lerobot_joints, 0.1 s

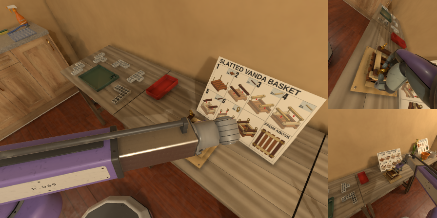R joints 43 80 167 35 -90 -109, 559 -328 880, 0 -1 -100, 46 89 -1, 6, tips 18 29 104, 18 64 105, 6 36 86, -9 31 79, -19 32 71. Torso joints 697. Base. Camera 228 -480 1485, 51 45 -73, 54 -83 -14
{"j1.pos": 42.5, "j2.pos": 79.8, "j3.pos": 167.4, "j4.pos": 35.2, "j5.pos": -90.1, "j6.pos": -108.5, "grip.pos": 6, "thumb_x.pos": 17.6, "thumb_y.pos": 29.2, "thumb_z.pos": 104.2, "index_x.pos": 18.0, "index_y.pos": 63.8, "index_z.pos": 105.2, "middle_x.pos": 5.9, "middle_y.pos": 35.9, "middle_z.pos": 86.2, "ring_x.pos": -8.9, "ring_y.pos": 31.2, "ring_z.pos": 78.5, "little_x.pos": -18.6, "little_y.pos": 32.0, "little_z.pos": 70.7, "t1.pos": 697.0, "forward.pos": 0.0, "left.pos": 0.0, "turn_left.pos": 0.0}

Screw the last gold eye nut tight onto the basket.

{"j1.pos": 40.5, "j2.pos": 80.3, "j3.pos": 206.2, "j4.pos": 30.2, "j5.pos": -102.1, "j6.pos": -125.0, "grip.pos": 1, "thumb_x.pos": 17.6, "thumb_y.pos": 32.2, "thumb_z.pos": 104.2, "index_x.pos": 19.1, "index_y.pos": 58.7, "index_z.pos": 104.1, "middle_x.pos": 5.8, "middle_y.pos": 36.7, "middle_z.pos": 87.5, "ring_x.pos": -9.0, "ring_y.pos": 31.2, "ring_z.pos": 77.6, "little_x.pos": -18.1, "little_y.pos": 32.9, "little_z.pos": 70.9, "t1.pos": 696.9, "forward.pos": 0.1, "left.pos": -0.1, "turn_left.pos": 0.0}
